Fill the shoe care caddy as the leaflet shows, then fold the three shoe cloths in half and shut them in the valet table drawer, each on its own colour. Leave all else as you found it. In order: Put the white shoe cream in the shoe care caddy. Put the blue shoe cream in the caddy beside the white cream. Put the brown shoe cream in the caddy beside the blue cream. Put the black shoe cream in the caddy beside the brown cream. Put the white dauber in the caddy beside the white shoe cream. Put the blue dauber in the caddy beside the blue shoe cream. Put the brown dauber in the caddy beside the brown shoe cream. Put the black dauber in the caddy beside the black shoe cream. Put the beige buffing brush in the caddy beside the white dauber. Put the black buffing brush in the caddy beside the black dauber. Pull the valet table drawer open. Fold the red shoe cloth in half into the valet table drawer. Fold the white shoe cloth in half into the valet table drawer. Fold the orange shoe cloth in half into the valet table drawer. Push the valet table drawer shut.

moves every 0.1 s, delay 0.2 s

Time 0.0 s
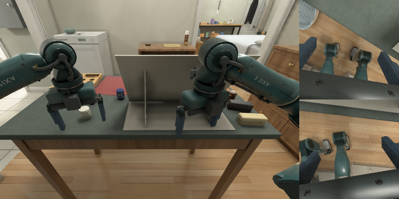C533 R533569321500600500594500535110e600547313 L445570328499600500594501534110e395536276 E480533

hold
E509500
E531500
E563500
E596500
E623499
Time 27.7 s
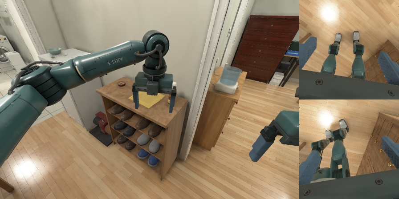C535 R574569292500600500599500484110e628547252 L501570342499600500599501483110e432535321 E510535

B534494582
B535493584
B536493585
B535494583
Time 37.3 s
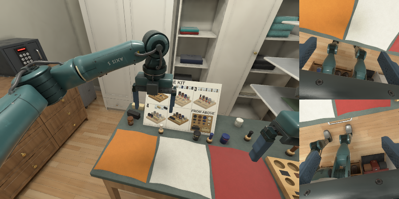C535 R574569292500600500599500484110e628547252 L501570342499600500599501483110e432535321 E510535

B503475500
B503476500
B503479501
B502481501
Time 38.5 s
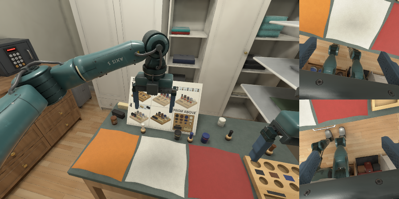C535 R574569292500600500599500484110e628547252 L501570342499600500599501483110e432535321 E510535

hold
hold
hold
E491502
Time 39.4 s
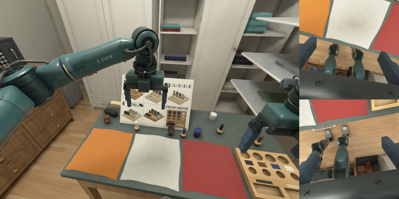C536 R569568299500600500600500492110e626546263 L491570342499600500600501492110e424535315 E505536

hold
hold
hold
hold
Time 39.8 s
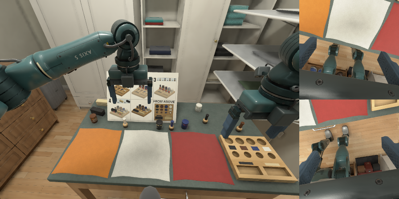C538 R562568305500600500600500501110e622546274 L482569341499600500600501500110e417534309 E500538

hold
L497502502503501500500
L493504505506503499500e489496496
L489506507509504498500e479494492
L485508508511505498500e475498490
L483510509513506498500
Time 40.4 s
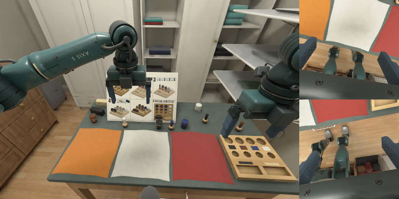C538 R562568305500600500600500501110e622546275 L480570342500600504600500498110e415533308 E500538

L483511510514507497500
L483510510514507497500
Re500499500 L483510510515507497500e474515484
L483510510515507497500e474516482
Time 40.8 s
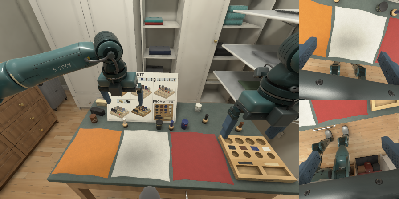C538 R562568305500600500600500501110e622546274 L474575346505597523599498489110e403535303 E500538

L483509510515507497500e474513480
L483508510515507498500
L483507510514506498500
L484507510513506497500
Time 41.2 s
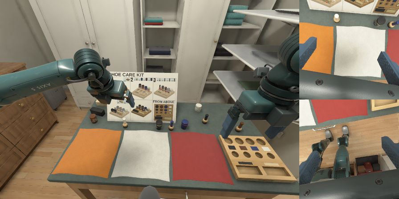C538 R562568305500600500600500501110e622546274 L466579351512589544597497478110e392541295 E500538

L486507509512506497500
L489505506509504498500
L493503504506502499500
L497502502504501500500
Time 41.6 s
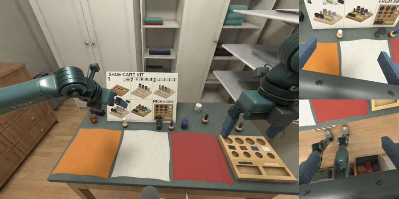C538 R562568305500600500600500501110e622546274 L459582355520578559595499468110e383545286 E500538

hold
hold
hold
E500508
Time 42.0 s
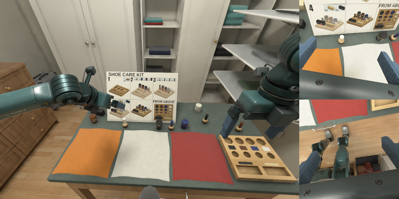C538 R562568305500600500600500501110e622546274 L457583356522574563594501466110e380546283 E500538

E500531
E500559
E500578
E500576
E500553
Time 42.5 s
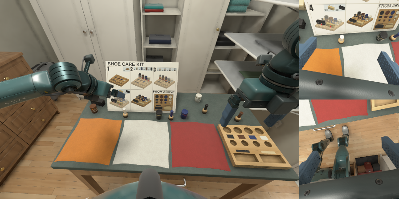C544 R562566307500600500600500501110e622544276 L458581357522574563594501466110e380544284 E500544

hold
hold
hold
hold
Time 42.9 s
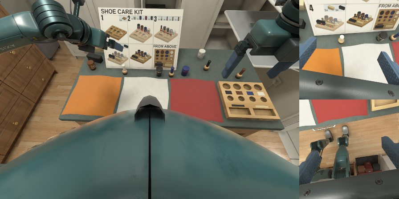C559 R563562311500600500600500500110e622539280 L458577362522574563594501466110e381540289 E500559

hold
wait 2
B502496496
B505490489
B509482480
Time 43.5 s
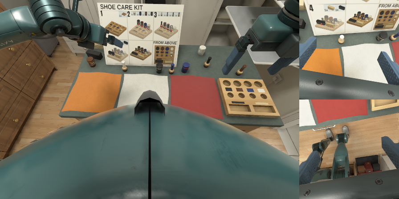C560 R563562311500600500600500500110e622539280 L458576362522574563594501466110e381540290 E500560

B513475473
B515470469
B516468467
B515469468
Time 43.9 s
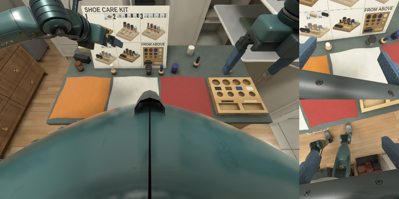C560 R563562311500600500600500500110e620539281 L458576362523574563594501466110e378540287 E500560

B514471470
B512476474
B508483482
B504491491
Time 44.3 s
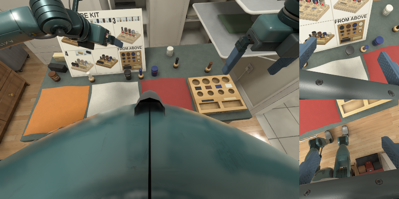C560 R563562311500600500600500500110e620539280 L458576362522574563594501466110e378540288 E500560

hold
B500500499
B501499498
B502498497
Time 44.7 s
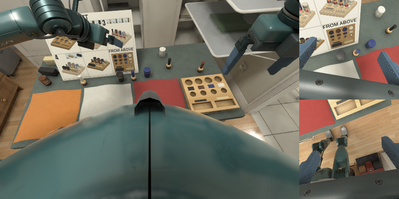C560 R563562311500600500600500500110e623539280 L458576362522574563594501466110e381540290 E500560

B502496496
B502495495
B503494494
B503494494
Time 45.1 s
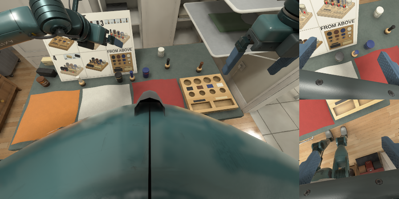C560 R563562311500600500600500500110e622539280 L458576362522574563594501466110e380540289 E500560

B503494493
B504493492
B504492492
B504491492
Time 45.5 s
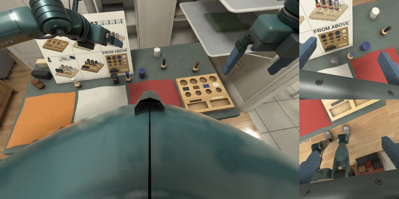C560 R563562311500600500600500500110e622539280 L458576362522574563594501466110e380540289 E500560

B505491491
B505491490
B505491490
B505491490
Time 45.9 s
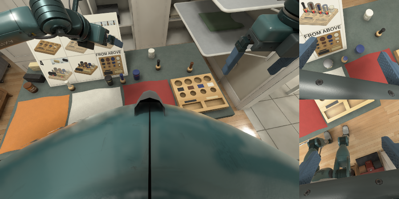C560 R563562311500600500600500500110e622539280 L458576362522574563594501466110e380540289 E500560

B505491490
B504491490
B504490490
B505491490
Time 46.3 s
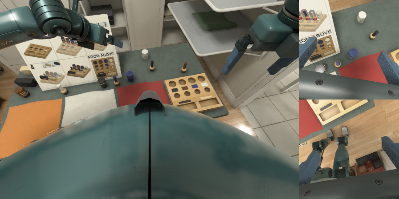C560 R563562311500600500600500500110e622539280 L458576362522574563594501466110e380540289 E500560

B505491491
B504492491
B504492492
B504493492
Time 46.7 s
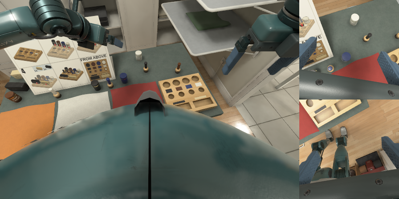C560 R563562311500600500600500500110e622539280 L458576362522574563594501466110e380540289 E500560

B504493493
B503494494
B502495495
B502496495
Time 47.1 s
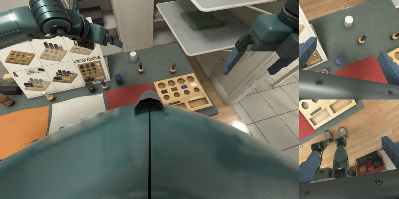C560 R563562311500600500600500500110e622539280 L458576362522574563594501466110e380540289 E500560

B502497496
B502497497
hold
B500499499
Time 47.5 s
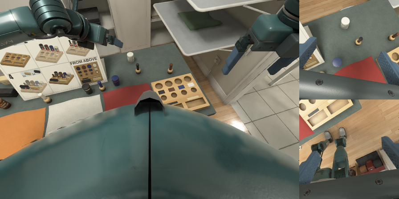C560 R563562311500600500600500500110e622539280 L458576362522574563594501466110e380540289 E500560

hold
hold
B501499499
hold
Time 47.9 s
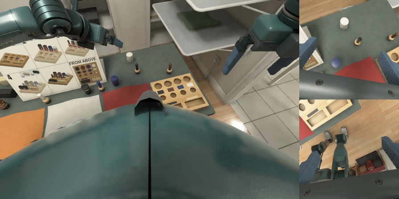C560 R563562311500600500600500500110e623539280 L458576362522574563594501466110e381540290 E500560

B501498498
B501498497
B501497497
B501497497
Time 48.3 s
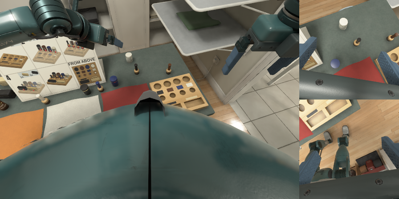C560 R563562311500600500600500500110e622539280 L458576362522574563594501466110e380540289 E500560

B502497497
B502497497
B502496496
B502496496
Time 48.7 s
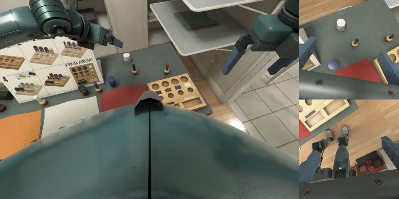C560 R563562311500600500600500500110e622539280 L458576362522574563594501466110e380540289 E500560

B502496495
B502496495
B502496495
B503495496
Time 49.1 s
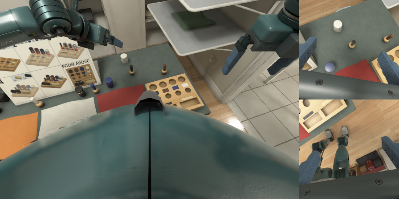C560 R563562311500600500600500500110e622539280 L458576362522574563594501466110e380540289 E500560

B503495495
B503495494
hold
hold
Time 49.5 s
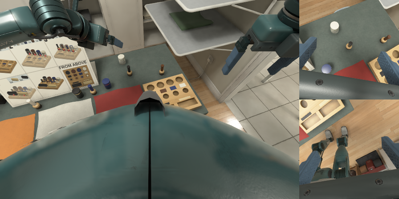C560 R563562311500600500600500500110e622539280 L458576362522574563594501466110e380540290 E500560

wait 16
B499501500
B499502501
B499503502
B500499499
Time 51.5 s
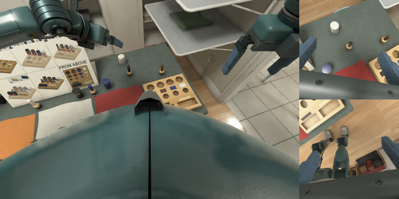C560 R563562311500600500600500500110e622539280 L458576362522574563594501466110e380540290 E500560

hold
B500500500
hold
hold
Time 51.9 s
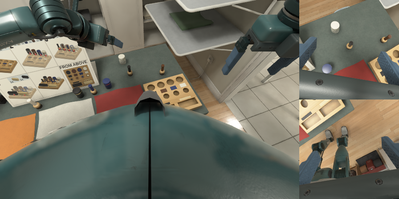C560 R563562311500600500600500500110e623539280 L458576363522574563594501466110e381540290 E500560

hold
hold
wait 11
R499503501500500500500e500503500 L499504501500500500500e500503500
R499510501e500510500 L499511501e500510500
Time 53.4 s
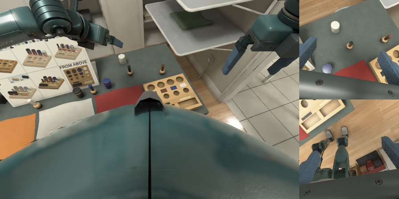C560 R563562311500600500600500500110e622539280 L458576362522574563594501466110e380540290 E500560

R499518501e500518500 L499519501e500518500
R499500501 L500501501
hold
R500501501
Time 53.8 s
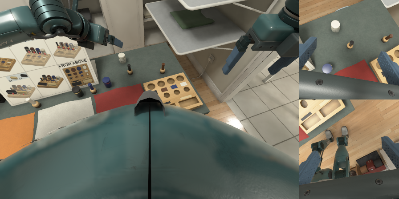C560 R563561311500600500600500500110e622539280 L458576362522574563594501466110e381540290 E500560

hold
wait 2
E505490
E518466
E534438
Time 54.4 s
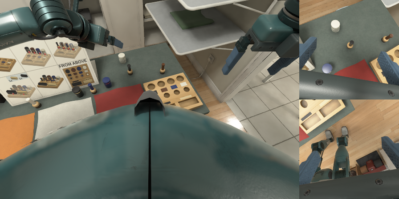C560 R563562311500600500600500500110e623539280 L458577362522574563594501466110e381540290 E500560

E543421
E541426
E527450
L500501502
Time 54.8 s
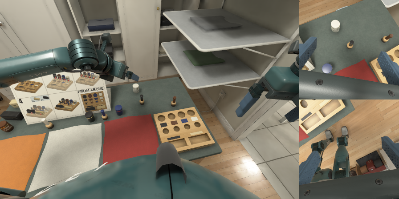C545 R572566297500600500599500487110e627543258 L475581362531574560589501454110e389544301 E508545

hold
hold
hold
hold
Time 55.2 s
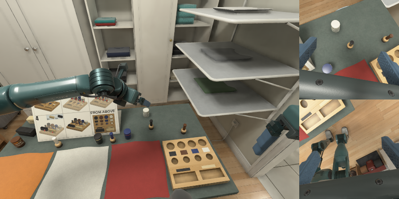C538 R577568290500600500598500480110e629546248 L484583362535574558585501448110e394546306 E512538

hold
B499500500
B492497500
R500501501 B482493500
B476491500
B481493500
hold
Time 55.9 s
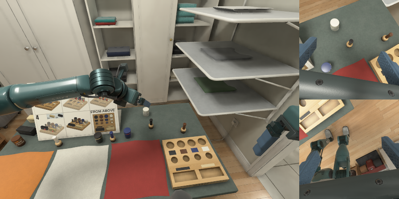C538 R577569290500600500598500480110e629546246 L484584361535574557585501448110e394546305 E512538

hold
hold
hold
hold
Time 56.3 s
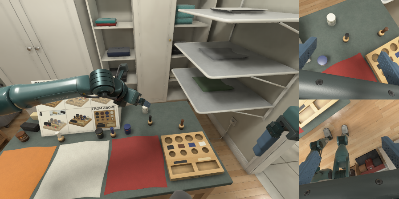C538 R577569290500600500598500480110e629546247 L484583362535574558585501448110e394546306 E512538

hold
hold
hold
hold
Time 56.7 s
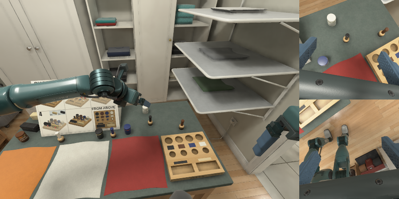C538 R577569290500600500598500480110e629546247 L484583362535574558585501448110e394546306 E512538

R501500500499498502500
R501500501497495504500e502496495
R502500501495492507500e503493493
R503500501494489509500e503493492
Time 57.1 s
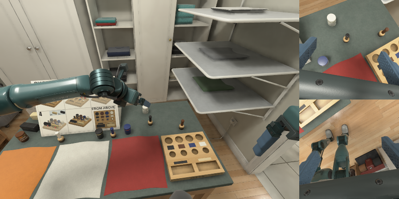C538 R577569290499600500598501481110e629546247 L484583362535574558585501448110e394546306 E512538

R503500501494488510500e502494494
R503499501493488510500e502494496
R504499500493487510500e501496498
R504499500493487510500e499499502
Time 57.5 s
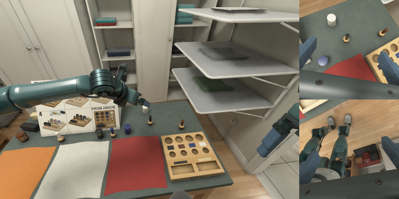C538 R578569291487599490599512496110e630543244 L484583362535574558585501448110e394546306 E512538

R504499500493487510500e498502506
R503499501493487510500
R504499501493488509500
R503498500494490509500e498500506
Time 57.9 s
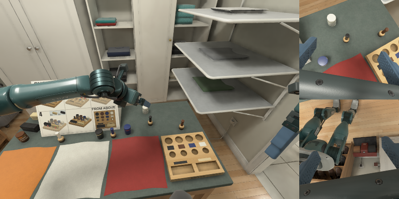C538 R579568291476594476595528513110e630542245 L484583362535574558585501448110e394546306 E512538

R503499500495492507500e499495504
R503499500497494504500e499493504
R501499500498497502500e500496501
hold
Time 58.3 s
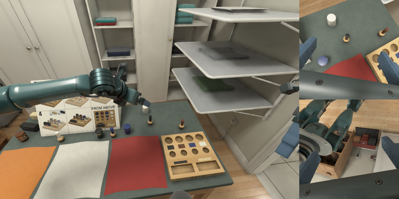C538 R581567291468587463587542524110e629542247 L484583362535574558585501448110e394546306 E512538

hold
hold
L500507506500499500496
L501515514499497500488
